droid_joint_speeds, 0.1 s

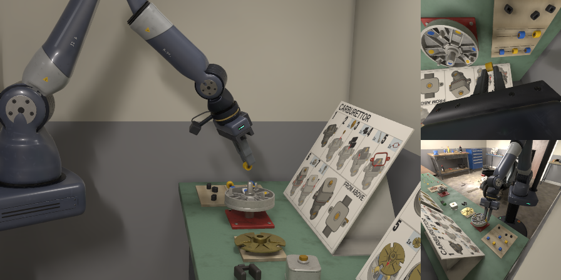R joints 30 37 95 23 22 -36, 532 -232 953, 47 -10 -88, 23 97 1, 14. Torso joints 535. Camera -357 -1246 1276, 59 78 -20, 80 -60 2

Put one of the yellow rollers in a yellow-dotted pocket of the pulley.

[0.48, 0.16, -0.20, 0.83, 0.38, -1.58, 0.93, 0.000]
